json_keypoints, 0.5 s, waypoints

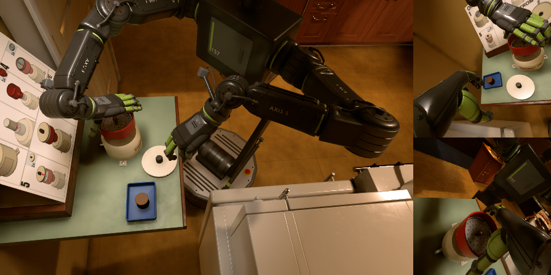R 496 -106 161, -5 3 -100, -100 -1 5, 96, tips 15 -33 110, 21 127 109, 4 126 112, -13 126 108, -29 119 90. L 435 136 214, 0 0 -100, -94 33 0, 65, tips 15 -7 124, 24 -86 125, 6 -86 125, -10 -41 66, -21 -39 60. Base. Camera 716 389 879, -44 -30 -85, -66 74 8
{"right": {"points": [501.9, -109.8, 280.6, 554.0, -105.7, 158.0, 438.2, -106.7, 163.5], "thumb": [14.9, -32.7, 110.4], "index": [21.3, 126.7, 109.3], "middle": [4.0, 126.0, 111.8], "ring": [-12.9, 126.0, 108.1], "little": [-29.0, 119.2, 90.3]}, "left": {"points": [435.1, 136.2, 333.5, 395.2, 150.0, 213.5, 475.4, 122.2, 213.6], "thumb": [15.1, -6.6, 124.2], "index": [24.1, -86.5, 125.4], "middle": [6.0, -86.5, 125.5], "ring": [-9.6, -40.5, 66.5], "little": [-21.0, -38.8, 59.8]}, "base": [0.0, 0.0, 0.000]}

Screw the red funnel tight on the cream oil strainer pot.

{"right": {"points": [498.0, -100.5, 281.7, 524.9, -53.8, 159.8, 459.8, -149.8, 163.9], "thumb": [15.2, -32.8, 110.3], "index": [21.4, 124.8, 110.7], "middle": [4.1, 126.0, 111.6], "ring": [-12.6, 126.9, 108.2], "little": [-29.6, 121.3, 88.1]}, "left": {"points": [433.8, 135.3, 333.7, 394.9, 149.9, 213.4, 475.2, 122.0, 214.1], "index": [24.2, -86.9, 125.5], "middle": [6.0, -86.9, 125.6], "ring": [-9.6, -40.5, 64.9], "little": [-20.8, -38.7, 59.8]}, "base": [0.6, -0.3, 0.000]}
